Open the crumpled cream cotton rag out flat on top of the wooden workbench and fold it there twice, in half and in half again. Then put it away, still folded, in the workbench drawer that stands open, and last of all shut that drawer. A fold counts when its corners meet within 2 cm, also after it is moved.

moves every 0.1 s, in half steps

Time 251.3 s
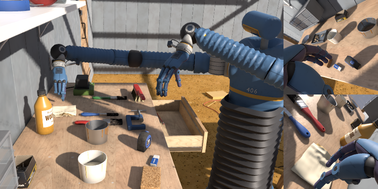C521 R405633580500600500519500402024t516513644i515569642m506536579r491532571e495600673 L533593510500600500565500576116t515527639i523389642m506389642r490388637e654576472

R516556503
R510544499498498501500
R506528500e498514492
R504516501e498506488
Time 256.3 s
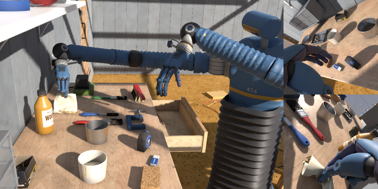C521 R410627577501600493523493403000t516528644i515545641m506538572r491536558e496600675 L533593510500600500565500576116t515527639i523389642m506389642r490388637e654576471

R524418488m501500496e498472480
R520434491
R515454493
R508476498m500500497
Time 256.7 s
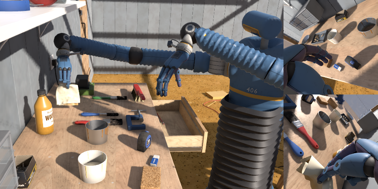C521 R413616575501600493524493403000t517528644i515546641m507538571r491536558e496595674 L533593510500600500565500576116t515527639i523389642m506389642r490388637e654576472

hold
hold
Rm500500497
R504494501
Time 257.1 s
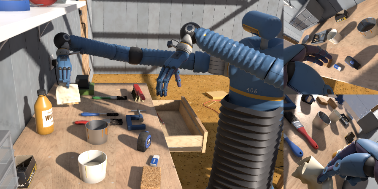C521 R413616575501600493524493403000t517528644i515546641m506538570r491536558e496595674 L532593510500600500565500576116t515527639i523389642m506389642r490388637e654576472

hold
hold
hold
hold
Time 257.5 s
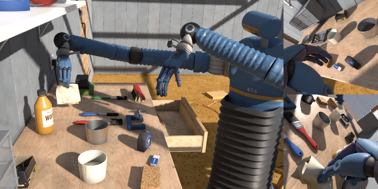C521 R413616575501600493524493403000t517528644i515546641m506538570r491536558e496595674 L533593510500600500565500576116t515527639i523389642m506389642r490388637e654576472

hold
hold
hold
hold
